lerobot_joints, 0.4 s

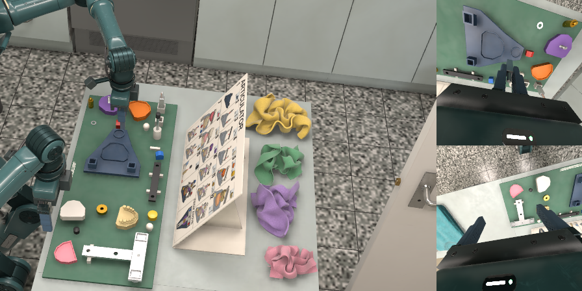R joints 106 67 -75 110 -72 116 -132, 373 -321 263, 0 0 -100, 0 100 0, 110. L joints 102 31 -98 98 -81 87 -114, 462 109 123, 0 0 -100, -1 100 0, 13. Torso joints 377. Base. Camera 672 -1226 1543, 4 66 -75, 99 6 10
{"right_j1.pos": 106.4, "right_j2.pos": 67.3, "right_j3.pos": -75.0, "right_j4.pos": 110.5, "right_j5.pos": -72.1, "right_j6.pos": 115.5, "right_j7.pos": -131.9, "right_grip.pos": 100, "left_j1.pos": 101.7, "left_j2.pos": 31.3, "left_j3.pos": -98.1, "left_j4.pos": 97.9, "left_j5.pos": -80.6, "left_j6.pos": 86.8, "left_j7.pos": -113.8, "left_grip.pos": 12, "t1.pos": 377.2, "forward.pos": 0.0, "left.pos": 0.0, "turn_left.pos": 0.0}

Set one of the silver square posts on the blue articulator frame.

{"right_j1.pos": 106.5, "right_j2.pos": 67.4, "right_j3.pos": -75.0, "right_j4.pos": 110.5, "right_j5.pos": -72.1, "right_j6.pos": 115.5, "right_j7.pos": -131.9, "right_grip.pos": 100, "left_j1.pos": 101.4, "left_j2.pos": 21.8, "left_j3.pos": -96.5, "left_j4.pos": 101.0, "left_j5.pos": -80.0, "left_j6.pos": 85.9, "left_j7.pos": -101.2, "left_grip.pos": 0, "t1.pos": 377.3, "forward.pos": -0.1, "left.pos": -0.2, "turn_left.pos": 0.0}
